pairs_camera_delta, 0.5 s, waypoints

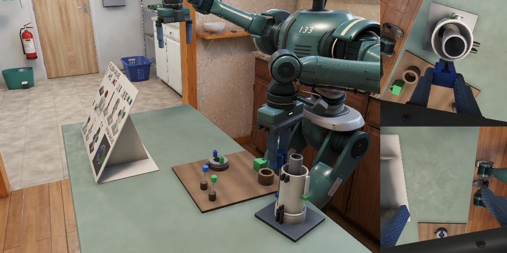R -54 -308 1225, 3 92 40, 81 -26 53, 110. L 207 62 792, 4 91 41, -77 29 -57, 31. Base. Camera 546, -3 -91 -40

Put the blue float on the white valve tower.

R: position x=+0 y=+0 z=+0 | L: position x=+2 y=+48 z=+20 rotation rx=-0.1 ry=-0.1 rz=+0.3 grip=-31 | base forward=+0 left=+0 turn_left=+0.0
